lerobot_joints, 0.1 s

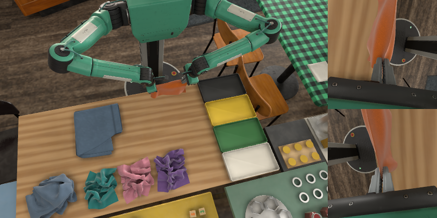R joints 110 39 -121 125 -71 54 -15, 409 -100 174, -19 26 -95, 98 0 -20, 4. L joints 101 38 -110 124 -75 61 -10, 409 77 175, -20 -26 -94, -98 1 21, 4. Torso joints 657. Base. Camera 1034 -239 1293, -39 13 -91, 25 97 3
{"right_j1.pos": 110.4, "right_j2.pos": 38.7, "right_j3.pos": -121.0, "right_j4.pos": 125.5, "right_j5.pos": -71.1, "right_j6.pos": 54.0, "right_j7.pos": -14.5, "right_grip.pos": 4, "left_j1.pos": 100.8, "left_j2.pos": 38.5, "left_j3.pos": -109.6, "left_j4.pos": 124.0, "left_j5.pos": -75.2, "left_j6.pos": 61.5, "left_j7.pos": -10.4, "left_grip.pos": 3, "t1.pos": 656.5, "forward.pos": 0.0, "left.pos": 0.0, "turn_left.pos": 0.0}

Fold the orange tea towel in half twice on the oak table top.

{"right_j1.pos": 109.7, "right_j2.pos": 38.3, "right_j3.pos": -122.1, "right_j4.pos": 125.6, "right_j5.pos": -69.1, "right_j6.pos": 53.3, "right_j7.pos": -15.4, "right_grip.pos": 4, "left_j1.pos": 99.5, "left_j2.pos": 38.6, "left_j3.pos": -110.0, "left_j4.pos": 124.5, "left_j5.pos": -74.2, "left_j6.pos": 61.3, "left_j7.pos": -10.3, "left_grip.pos": 3, "t1.pos": 656.1, "forward.pos": -0.1, "left.pos": 0.0, "turn_left.pos": 0.0}
